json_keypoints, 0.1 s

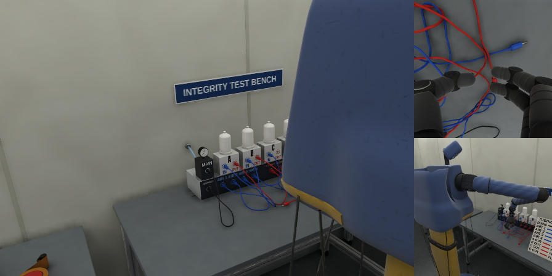R 573 -366 88, 4 11 -99, -95 31 0, 24, tips 0 -24 158, 15 22 160, -15 23 160. Base. Camera -361 719 799, 79 -52 -32, -57 -82 -6
{"arm": {"points": [568.6, -378.7, 206.9, 593.9, -372.4, 87.7, 551.8, -358.8, 87.7], "thumb": [0.0, -24.2, 158.4], "index": [15.2, 22.4, 160.3], "middle": [-15.2, 22.7, 160.3]}, "base": [0.0, 0.0, 0.000]}

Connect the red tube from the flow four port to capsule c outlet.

{"arm": {"points": [557.7, -335.2, 195.9, 579.7, -319.4, 76.9, 535.6, -317.7, 77.2], "thumb": [0.0, -24.4, 158.4], "index": [15.2, 22.5, 160.2], "middle": [-15.2, 22.8, 160.2]}}
